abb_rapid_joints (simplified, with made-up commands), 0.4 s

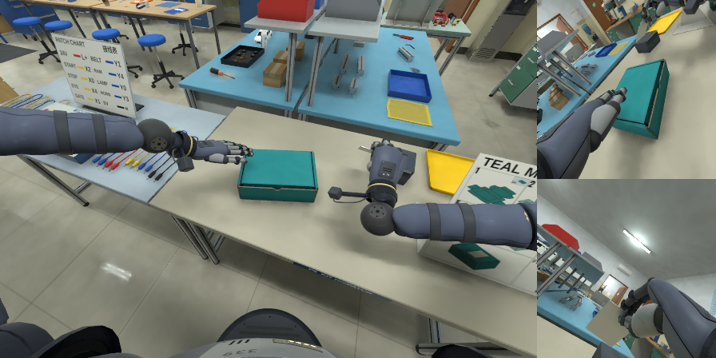R joints 76 57 -114 123 -36 -96 114, 566 -285 189, 84 -27 -46, 44 -15 89, 0, tips 16 43 123, 23 53 125, 6 51 125, -10 43 56, -22 42 51. L joints 111 51 -131 110 99 -20 2, 520 150 126, 1 -12 -99, -65 76 -9, 30, tips 55 -104 74, 27 -143 97, 4 -153 102, -17 -145 97, -40 -123 85. Torso joints 678. Base. Head 2 50. Camera 125 1 585, 64 3 -77, 4 -100 0
T_ROB_R: MoveAbsJ [76.3,56.8,-114.2,123.0,-35.6,-95.9,114.1], v10, fine, tool0;
T_ROB_R: g_MoveTo 0.0;
T_ROB_R: Set_thumb [15.5,42.6,123.3];
T_ROB_R: Set_index [22.9,53.1,125.0];
T_ROB_R: Set_middle [5.7,51.2,125.0];
T_ROB_R: Set_ring [-9.9,43.0,56.1];
T_ROB_R: Set_little [-21.9,41.7,50.7];
T_ROB_L: MoveAbsJ [111.4,50.8,-131.2,109.6,98.8,-20.4,1.8], v10, fine, tool0;
T_ROB_L: g_MoveTo 29.7;
T_ROB_L: Set_thumb [55.3,-103.6,74.4];
T_ROB_L: Set_index [26.5,-143.1,97.1];
T_ROB_L: Set_middle [4.3,-153.4,102.1];
T_ROB_L: Set_ring [-17.3,-145.1,97.5];
T_ROB_L: Set_little [-39.8,-122.8,85.2];
Set_torso [678.0];
Set_base [0.0,0.0,0.0];
Set_head [2.4,50.5];

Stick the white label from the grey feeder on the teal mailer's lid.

T_ROB_R: MoveAbsJ [74.3,45.2,-111.9,121.8,-36.0,-99.8,109.8], v300, fine, tool0;
T_ROB_R: Set_thumb [19.3,65.7,112.3];
T_ROB_R: Set_index [20.6,41.6,120.2];
T_ROB_R: Set_middle [5.0,38.4,118.0];
T_ROB_R: Set_ring [-10.0,42.8,56.1];
T_ROB_R: Set_little [-21.5,41.7,50.9];
T_ROB_L: MoveAbsJ [92.9,45.3,-107.4,86.6,122.0,-43.3,-44.7], v300, fine, tool0;
T_ROB_L: g_MoveTo 29.8;
T_ROB_L: Set_thumb [54.9,-103.8,74.5];
T_ROB_L: Set_index [26.5,-143.2,97.1];
T_ROB_L: Set_middle [4.5,-152.7,102.7];
T_ROB_L: Set_ring [-17.3,-145.0,97.6];
T_ROB_L: Set_little [-40.0,-122.4,85.6];
